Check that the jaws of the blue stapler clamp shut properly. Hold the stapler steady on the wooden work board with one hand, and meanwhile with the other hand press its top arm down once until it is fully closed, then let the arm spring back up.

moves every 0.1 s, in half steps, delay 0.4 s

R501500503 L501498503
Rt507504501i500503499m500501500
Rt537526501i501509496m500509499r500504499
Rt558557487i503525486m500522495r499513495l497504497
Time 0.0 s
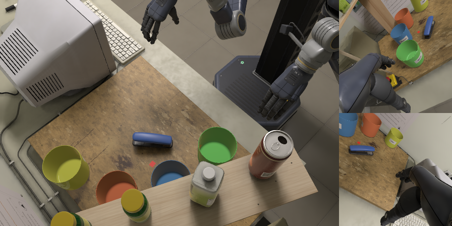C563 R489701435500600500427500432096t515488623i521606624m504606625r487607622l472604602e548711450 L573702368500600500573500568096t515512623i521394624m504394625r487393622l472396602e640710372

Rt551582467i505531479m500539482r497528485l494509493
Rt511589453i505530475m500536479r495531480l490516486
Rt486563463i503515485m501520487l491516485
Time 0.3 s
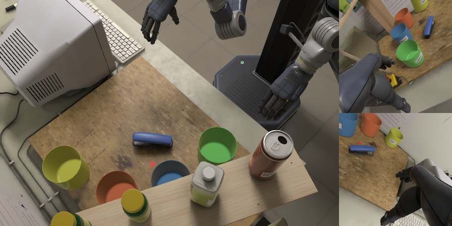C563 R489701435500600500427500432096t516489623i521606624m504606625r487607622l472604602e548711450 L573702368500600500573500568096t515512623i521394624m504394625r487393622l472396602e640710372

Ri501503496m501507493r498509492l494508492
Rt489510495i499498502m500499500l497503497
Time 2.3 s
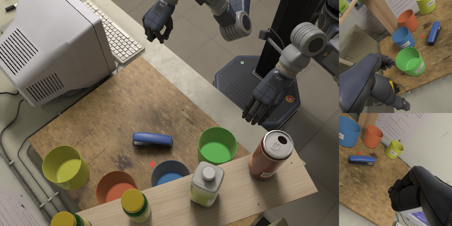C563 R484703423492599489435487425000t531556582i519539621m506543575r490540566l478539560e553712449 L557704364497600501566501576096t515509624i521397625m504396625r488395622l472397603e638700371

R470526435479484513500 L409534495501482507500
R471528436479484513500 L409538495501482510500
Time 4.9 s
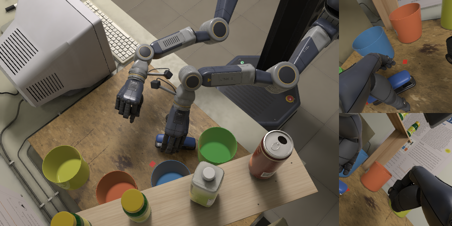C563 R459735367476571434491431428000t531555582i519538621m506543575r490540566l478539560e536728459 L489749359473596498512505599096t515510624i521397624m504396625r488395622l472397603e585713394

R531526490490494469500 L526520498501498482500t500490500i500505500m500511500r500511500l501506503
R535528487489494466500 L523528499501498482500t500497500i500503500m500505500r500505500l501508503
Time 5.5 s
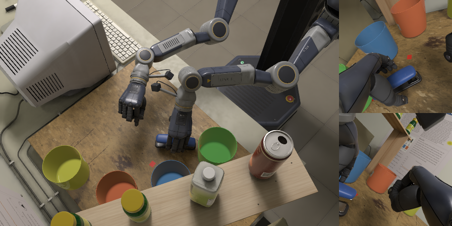C563 R462738365487571431484430430000t531555582i519538621m506543575r490540566l478539560e536729459 L493752359481598498510504599073t515497625i521411626m504407625r488407622l472403606e584713395

R542512494489494466500 L503512504499500497500t500491500i500511500m500512501r500512500l500510500
R540506497491494470500 L504506502t500491500i500511500m500512500r500512500
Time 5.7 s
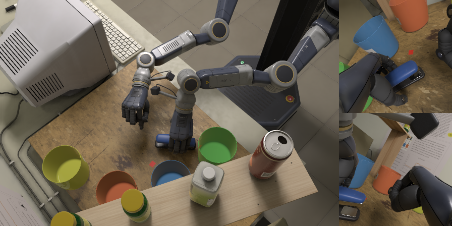C563 R468742363500568427475429434000t531555582i519538621m506543575r490540566l478539560e536730459 L496756358489599499510502599069t515495625i521411626m504411625r488411622l473408608e583714396

R537502500493496476500 L502500501500500500500t500491500i500512500m500513500r500512500l500507499
R526500503495498481500 Lt500491500i500500499m500500499r500505500l500509500
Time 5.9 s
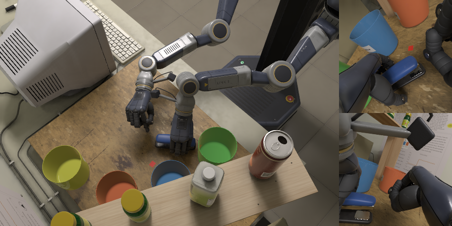C563 R472744361511564424466431436000t531555582i519538621m506543575r490540566l478539560e538731459 L497760358492600499510502600066t515493625i521414626m504411625r488412622l473411609e582715397

R515500506495498488500e506498497 Lt500490500i500497500r500505500l500504500
R508498507 Lt500499499i500503499m500502499l500503500
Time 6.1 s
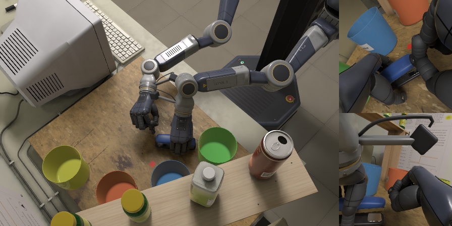C563 R476745360518560422461432438000t531555582i519538621m506543575r490540566l478539560e539732459 L497761358493600499509502600058t515491625i521418626m504418626r488418622l473419611e582715398

Lt500495498i500510499m500507499r500501500
Lm500508500r500502499l500502500
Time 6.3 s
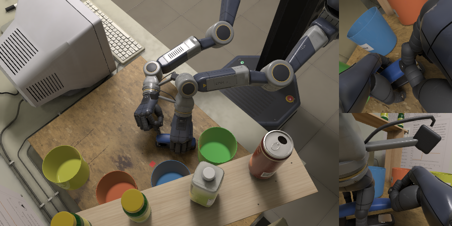C563 R482746360528554421453435440000t531555582i519538621m506543575r490540566l478539560e542733458 L497762358493600499510502600044t515485625i521426626m504426626r488427622l473423609e582715398

L503500504l500506500
Lt500494499i500506499m500503500
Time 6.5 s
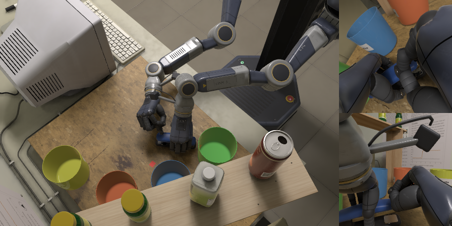C563 R483746360531551420450437440000t531555582i519538621m506543575r490540566l478539560e543734458 L497762358493600499510502600040t515480625i521425625m504425625r488429622l472429609e582715398

Lt501493499m500504499
Lt501491499i500507499l500502500
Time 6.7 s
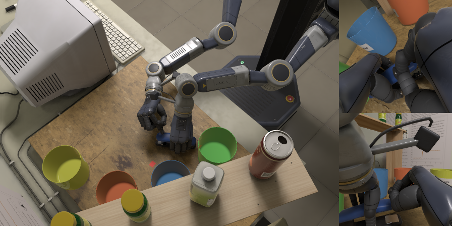C563 R484746360531551420450437441000t531555582i519538621m506543575r490540566l478539560e544734457 L497762358493600499510502600037t515479625i521427625m504426625r488430622l472428609e582715398

Lt501490498i499507499m500504499
R501498503 Lt501489498i499508499m500505499
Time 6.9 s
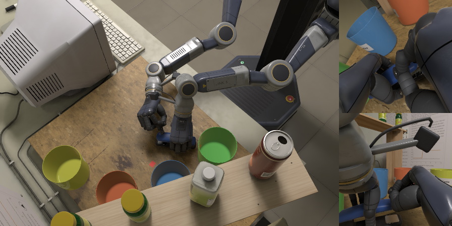C563 R484746360531551420450437441000t531555582i519538621m506543575r490540566l478539560e544734457 L497762358493600499510502600033t515479624i521431625m504430625r488431621l472430609e582715398

Ll500502500
hold
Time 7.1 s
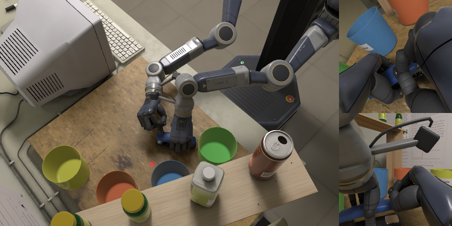C563 R484746360531551420451437440000t531555582i519538621m506543575r490540566l478539560e544734457 L497762358493600499510502600032t515478624i521432625m504431625r488431621l472435610e582715398

R501498503
hold
R502500501
R500506500
R500512500
R500520500501500498500
R500524500
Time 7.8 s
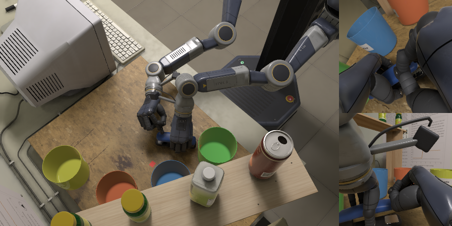C563 R484746360531551420451437440000t531555582i519538621m506543575r490540566l478539560e544734457 L497762358493600499510502600031t515478624i521432626m504431625r488431621l472435610e582715398

R501526503i498510504
R501524503i498512504
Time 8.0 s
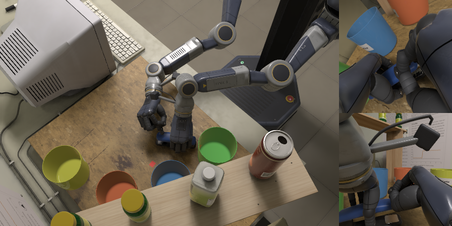C563 R484746360531551420451437440000t531555582i519538621m506543575r490540566l478539560e543734458 L497762358493600499510502599031t515478624i521432626m504431625r488431621l472435610e582715398

R502516501i498512505
R504510500i497513505
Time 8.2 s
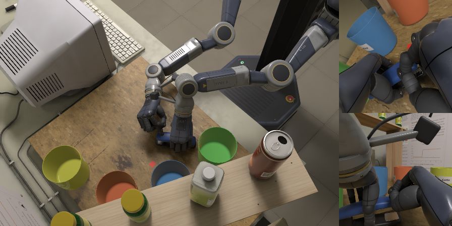C563 R483749360531551420450437440000t531555583i519538621m506543575r490540566l478539560e542734458 L497762358493600499510502599031t515478624i521432626m504431625r488431621l472435610e582715398

R504508500i497514505
Ri497516505
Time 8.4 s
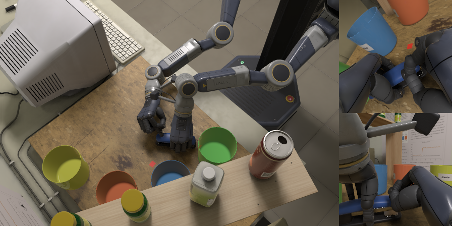C563 R483751360531551420450437440000t531555583i519539621m506543575r490540566l478539560e541735459 L497762358493600499510502599031t515478624i521432626m504431625r488431621l472435610e582715398

Ri497516505
Ri497517506
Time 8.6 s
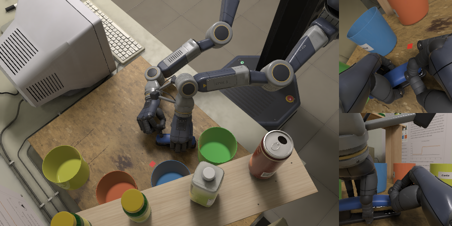C563 R483753360532551420450437441000t531555582i519539621m506543575r490540566l478539560e541735459 L497762358493600499510502600031t515478624i521432626m504431625r488431621l472435610e582715398

R504500500i496519506
R507490499
R509476500t491490498i496520506
R507464499t491489499i496521506
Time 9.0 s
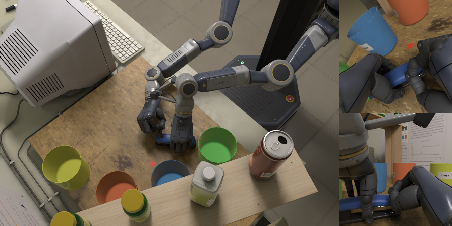C563 R483753360532551420450437441000t531555583i519540621m506543575r490540566l478539560e540735459 L497762358493600499510502600031t515478624i521432626m504431625r488431621l472435610e582715398

R493464508i496522506 Lt500495499i500504499m500502499l501501500
R471472523t491489498i496523506 Lt499500500i500500501m500501500l500499500
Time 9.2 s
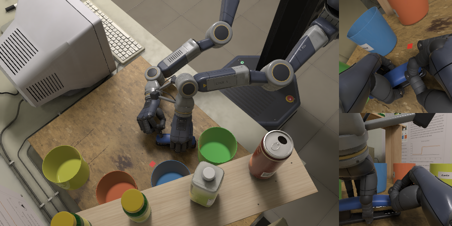C563 R483753360532551420450437441000t531555583i519540621m506543575r490540566l478539560e541735459 L497762358493600499510502600031t515478624i521432626m504431625r488431621l472435610e582715398

R452478537t491489499i498511504 Lt500501500i500498500m500498500r500498500l500498500
R443474546i499508503 Lt500502500i500497500m500497500r500497500l500497500
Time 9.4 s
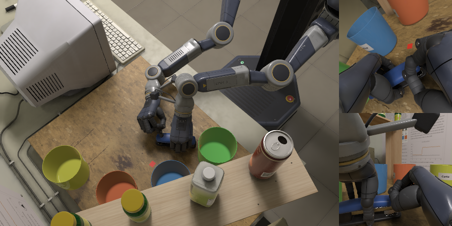C563 R483750360531551420450437440000t531556583i519540622m506543575r490540566l478539560e542735459 L497762358493600499510502600031t515478624i521432626m504431625r488431621l472435610e582715398

R441468552t491490498i499508503 Lt500504500i500496499m500496500r500495500l500496500
R447462555t491489499i499508503 Lt500508500i500489499m500491500r500491500l500490500
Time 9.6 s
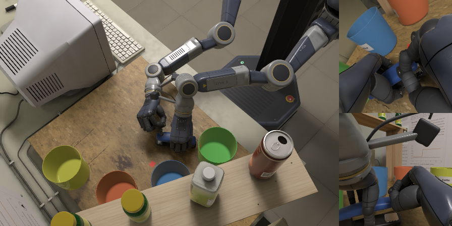C563 R483747360532551420450437440000t531556583i518541622m506543575r490540566l478539560e542734458 L497762358493600499510502600031t515478624i521432626m504431625r488431621l472435610e582715398

R459456557 Lt500517500i500483499m500486500r500486501l498477499
R472448560t491490498e485488503 Lt500527499i500478500m500476500r500482501l500476498
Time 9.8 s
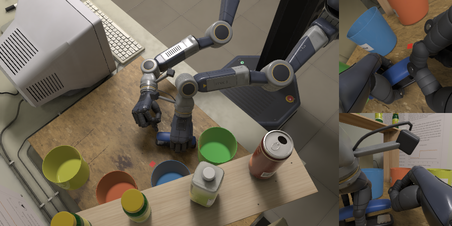C563 R479745363531551420450437440000t531556583i518541622m506543575r490540566l478539560e539733459 L497762358493600499510502600033t515479624i521431626m504431625r488431621l472435610e582715398

R488446555t491489499i498510504e497488496 L504492500t501526498i500484500m501476499r500483500l501483497
R504448546e508494493 L504478500m501475498r500488499l502492497
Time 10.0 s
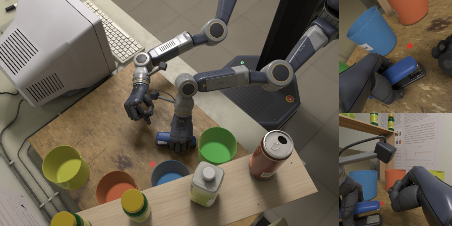C563 R471741370531551420450437440000t531555583i519539621m506543575r490540566l478539560e534732461 L497762358493600499510502600037t515481624i521429626m504429625r487428621l472432610e582715398

R516460534t491490498i498510504e511498492 L504454502t500499500m500492499l500496498
R515472522t491489499i498513505e507498495 L505424507t499493502m500503501r500498500e497460496
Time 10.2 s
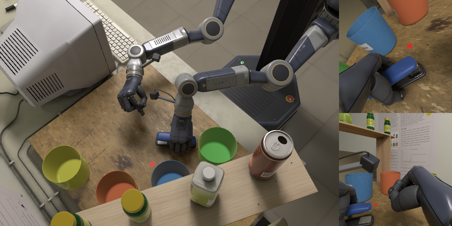C563 R466737376531551420450437440000t531555583i519537620m506543575r490540566l478539560e532731462 L497762358493600499510502600051t515487624i521420625m504422625r487421621l472422610e582715398

R509484512e504498497 L510406515t499492502m499509502e501452494
Rt491490498 L512402523e504452493
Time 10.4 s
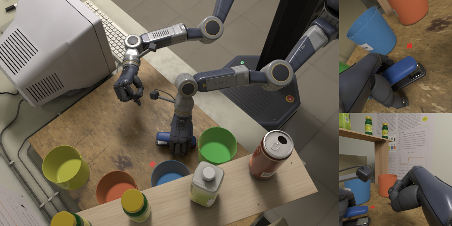C563 R464732381531551420450437440000t531555583i519536620m506543575r490540566l478539560e532730461 L497762358494600499510502600077t515501624i521408626m504410625r487412622l471408608e582715398

Rt491489499i498509505 L518406533t500498500m500503500e503460495
Ri497515507 L524410543e506464494
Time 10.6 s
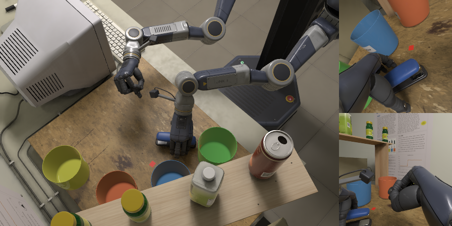C563 R465727386531551420450437440000t531555583i520535619m506543575r490540566l478539560e534730460 L497759358494600499509502600096t516512622i521404625m505395624r487404621l473405607e582713398

Rt491490498 L529418555t500509499i500491499m500491500r500493500l500493497
Rt491490499 L533428564i500490499m500490500
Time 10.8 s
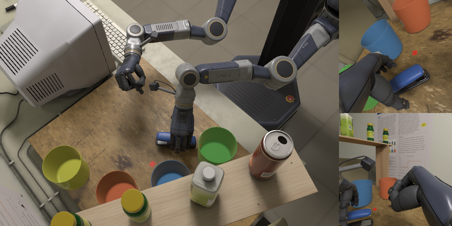C563 R466724388531551420450437440000t531555583i520533617m506543575r490540566l478539560e535729459 L498747360493600499510502600087t515505624i521404625m504401625r487403622l473406607e582708396

Ri498510504 L532446559t500508499r500493500l500493497
L524468543r500495500l499494497
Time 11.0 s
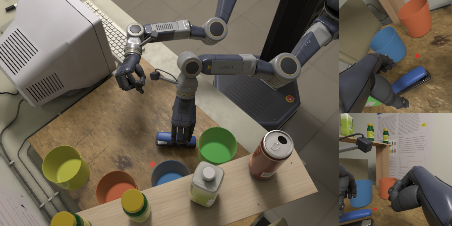C563 R466724388532551420450437440000t531555583i520534618m506543575r490540566l478539560e535729459 L500736363493600499510502600084t515503625i521404625m504403626r487403622l473406607e583703395

L513484526
L508496511
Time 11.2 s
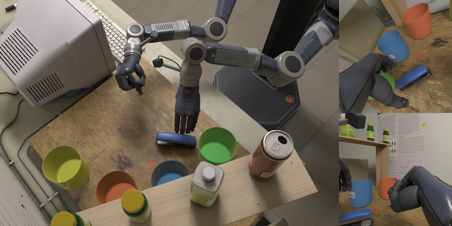C563 R466724388532551420450437440000t531554583i519538621m506543575r490540566l478539560e535729459 L503727369493600499510502600088t515504624i521402625m504402625r487402622l473405607e585700394

hold
L502500501
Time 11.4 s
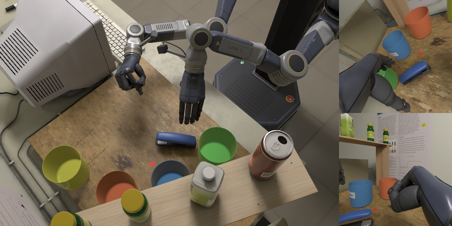C563 R466724388532551420450437440000t531554583i519538621m506543575r490540566l478539560e535729459 L506720375493600498510502600096t515512623i521394624m504394625r487396622l473400605e586698393

hold
hold
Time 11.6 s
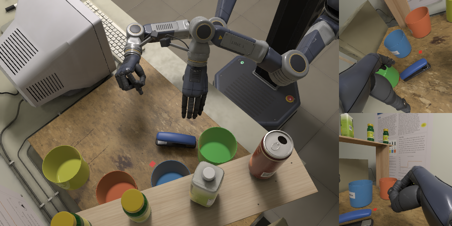C563 R466724388532551420450437440000t531554583i519537620m506543575r490540566l478539560e535729460 L508719378493600498509502600096t515512623i521394624m504394625r487393622l472397603e586697393

hold
hold
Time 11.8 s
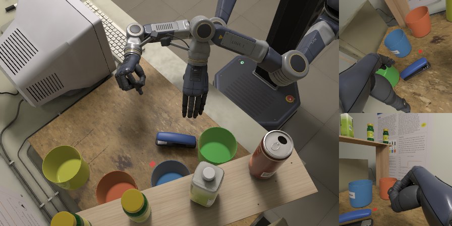C563 R466724388532551420450437440000t531554583i519537620m506543575r490540566l478539560e535729459 L508719378493600499510502600096t515512623i521394624m504394625r487393622l472396602e586697393

hold
hold
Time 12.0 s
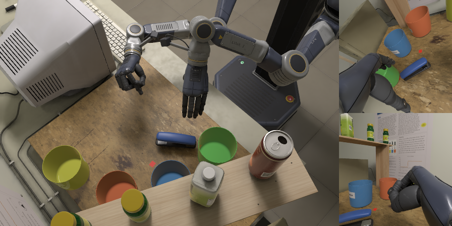C563 R466724388532551420450437440000t531554583i519537620m506543575r490540566l478539560e535729459 L508719378493600499510502600096t515512623i521394624m504394625r487393622l472396602e586697393

hold
hold
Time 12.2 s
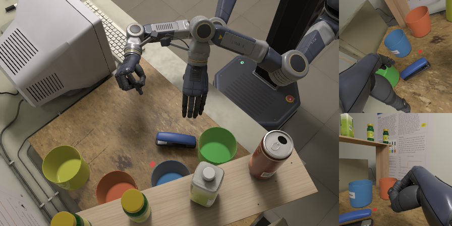C563 R466724388532551420450437440000t531554583i519537620m506543575r490540566l478539560e535729459 L508719378493600499510502600096t515512623i521394624m504394625r487393622l472396602e586697393

hold
hold
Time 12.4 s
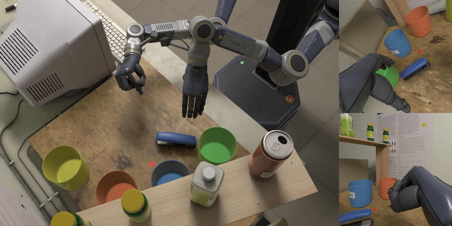C563 R466724388532551420450437440000t531554583i519537620m506543575r490540566l478539560e535729459 L508719378493600499510502600096t515512623i521394624m504394625r487393622l472396602e586697393

hold
hold
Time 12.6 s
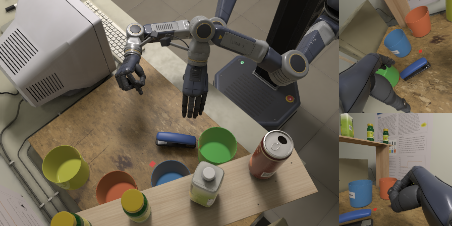C563 R466724388532551420450437440000t531554583i519537620m506543575r490540566l478539560e535729459 L508719378493600499510502600096t515512623i521394624m504394625r487393622l472396602e586697393

done
